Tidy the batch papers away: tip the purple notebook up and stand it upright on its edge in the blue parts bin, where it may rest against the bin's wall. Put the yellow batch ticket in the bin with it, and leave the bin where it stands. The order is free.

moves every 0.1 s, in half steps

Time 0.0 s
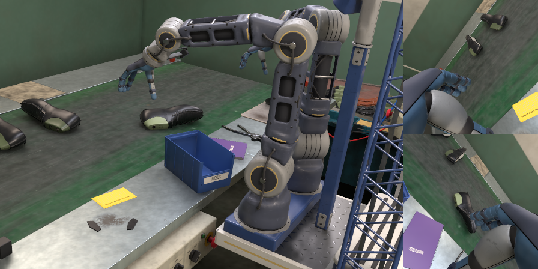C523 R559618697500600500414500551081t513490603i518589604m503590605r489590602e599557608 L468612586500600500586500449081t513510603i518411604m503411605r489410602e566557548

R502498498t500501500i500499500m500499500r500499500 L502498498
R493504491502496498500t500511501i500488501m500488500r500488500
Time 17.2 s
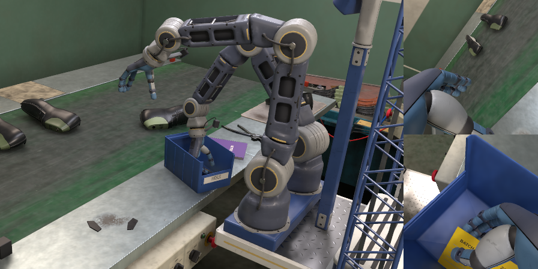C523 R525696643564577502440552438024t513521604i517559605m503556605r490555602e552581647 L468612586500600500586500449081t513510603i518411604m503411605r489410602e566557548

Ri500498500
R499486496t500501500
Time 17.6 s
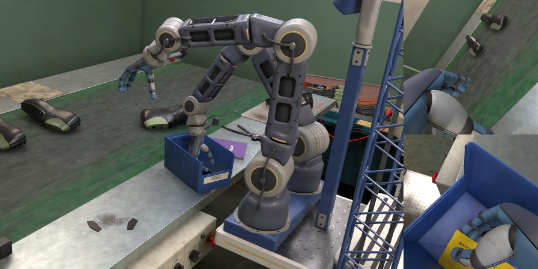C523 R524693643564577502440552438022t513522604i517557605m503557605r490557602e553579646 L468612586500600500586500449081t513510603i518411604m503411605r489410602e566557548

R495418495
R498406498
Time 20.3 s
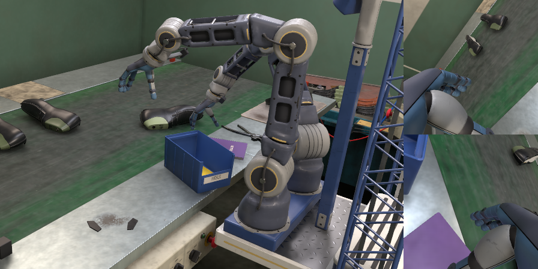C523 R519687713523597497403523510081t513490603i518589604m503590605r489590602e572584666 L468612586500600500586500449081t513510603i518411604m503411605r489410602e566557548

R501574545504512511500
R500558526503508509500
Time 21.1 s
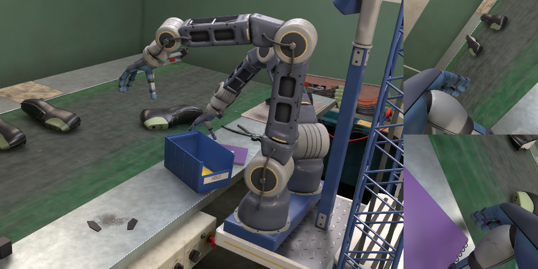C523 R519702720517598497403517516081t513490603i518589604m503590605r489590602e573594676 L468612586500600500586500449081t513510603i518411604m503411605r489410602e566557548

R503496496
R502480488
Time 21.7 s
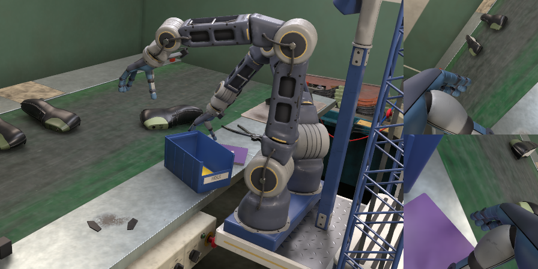C523 R518698707517599497403517516081t513490603i518589604m503590605r489590602e575587670 L468612586500600500586500449081t513510603i518411604m503411605r489410602e566557548

R500528451
R500532476
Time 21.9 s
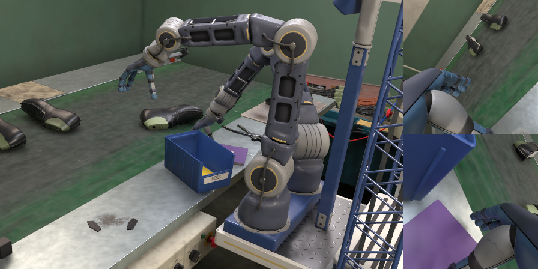C523 R518701702517598497403517516081t513490603i518589604m503590605r489590602e575587671 L468612586500600500586500449081t513510603i518411604m503411605r489410602e566557548

R503530492
R515518496
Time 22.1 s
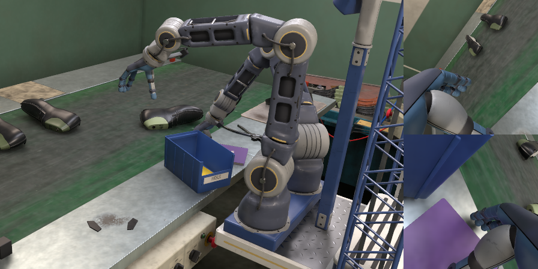C523 R519705702517598497403517516081t513490603i518589604m503590605r489590602e575589673 L468612586500600500586500449081t513510603i518411604m503411605r489410602e566557548

R529504495
R542498492
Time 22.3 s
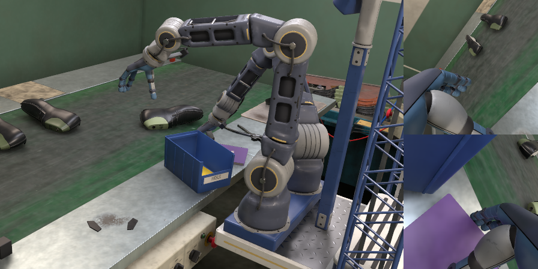C523 R522705701517599497403517517081t513490603i518590604m503590605r489590602e578589673 L468612586500600500586500449081t513510603i518411604m503411605r489410602e566557548

R552498492
R562498490
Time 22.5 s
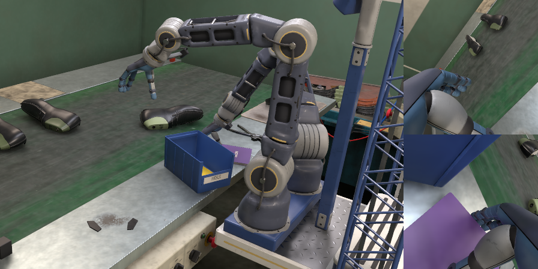C523 R528705700517599497403517516081t513490603i518590604m503590605r489590602e583588674 L468612586500600500586500449081t513510603i518411604m503411605r489410602e566557548

R569498489
R571498489
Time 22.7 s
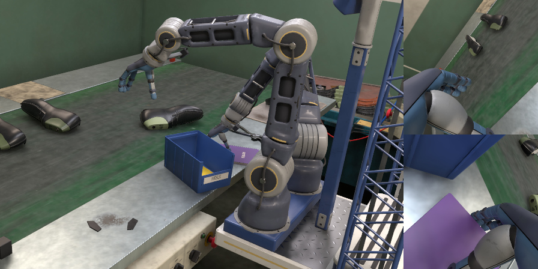C523 R535705699517599497403517516081t513490603i518590604m503590605r489590602e589587674 L468612586500600500586500449081t513510603i518411604m503411605r489410602e566557548

R567500488i500498501
R554500490
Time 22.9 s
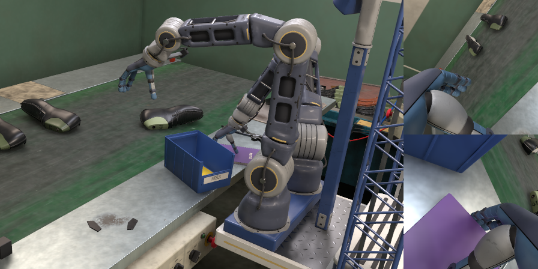C523 R542705698517599497403517516081t513490603i518590604m503590605r489590602e596586674 L468612586500600500586500449081t513510603i518411604m503411605r489410602e566557548

R540496492
R519482497m500499500
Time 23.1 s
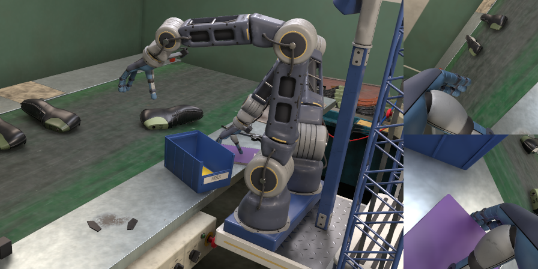C523 R546704697517599497403517517081t512489603i518589604m503590605r489590602e600586674 L468612586500600500586500449081t513510603i518411604m503411605r489410602e566557548

R500466500
R492454501
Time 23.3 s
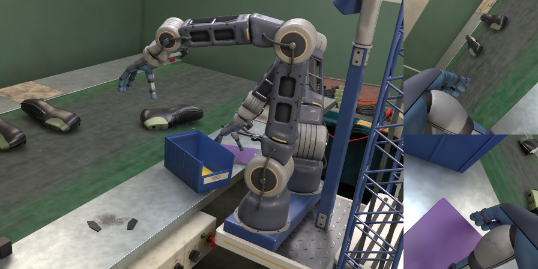C523 R545700698517598497403517516081t512489603i518588605m503590605r489590602e600583671 L468612586500600500586500449081t513510603i518411604m503411605r489410602e566557548

R490452500i500501500
R492460501
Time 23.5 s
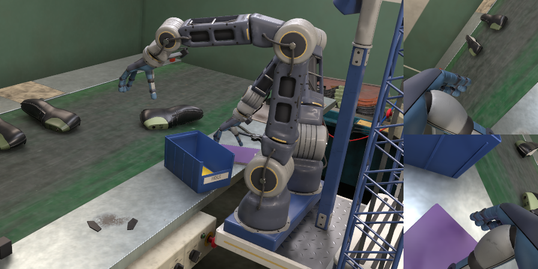C523 R544695698517598497403517516081t512489603i518588605m503590605r489590602e598580667 L468612586500600500586500449081t513510603i518411604m503411605r489410602e566557548

R494470501
R496482499
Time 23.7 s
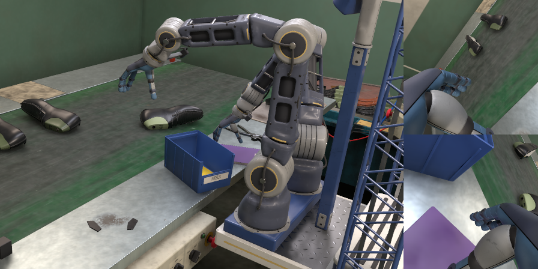C523 R543692698517598497403517516081t512489603i518588605m503589605r489590602e597578665 L468612586500600500586500449081t513510603i518411604m503411605r489410602e566557548

hold
hold
hold
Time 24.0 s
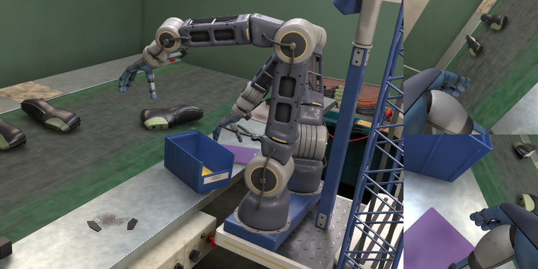C523 R543692698517598497403517516081t512489603i518588605m503589605r489590602e597577664 L468612586500600500586500449081t513510603i518411604m503411605r489410602e566557548

R514500498501500508500t500512501i500488501m500488500r500488500
R529500496501500518500
